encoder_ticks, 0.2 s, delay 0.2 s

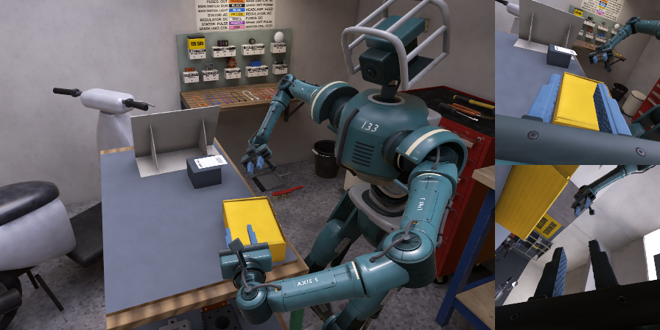R joints 33 90 -77 119 26 47 -115, 345 -218 986, 41 91 5, -75 31 59, 28. L joints 80 43 -100 62 5 81 75, 525 143 1039, -18 -98 1, -98 18 8, 42. Torso joints 405. Base. Camera 733 771 1596, -30 -82 -49, -94 34 1
2419,3067,1174,3407,2346,2585,743,28,2956,2532,905,2748,2103,2974,2905,42,405,0,0,2048

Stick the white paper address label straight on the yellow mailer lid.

2385,3116,1149,3374,2434,2667,828,28,2956,2532,905,2749,2103,2974,2905,42,405,0,0,2048
